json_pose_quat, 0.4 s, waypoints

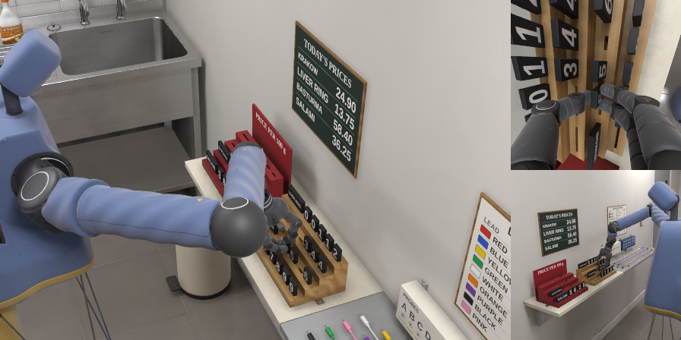R 689 -343 95, 42 -3 -91, -91 8 -42, 10, tips 0 -16 176, 15 16 177, -15 16 178. Base. Camera -111 -1680 1449, 38 72 -58, 89 -46 1
{"arm": {"position": [0.689, -0.343, 0.095], "rotation": [0.145, -0.661, 0.719, -0.157], "gripper": 0.010, "thumb": [0.000, -0.016, 0.176], "index": [0.015, 0.016, 0.177], "middle": [-0.015, 0.016, 0.178]}, "base": [0.000, 0.000, 0.000]}

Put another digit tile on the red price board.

{"arm": {"position": [0.687, -0.338, 0.138], "rotation": [0.147, -0.659, 0.722, -0.156], "gripper": 0.000, "thumb": [0.000, -0.003, 0.171], "index": [0.015, 0.005, 0.173], "middle": [-0.015, 0.004, 0.173]}}
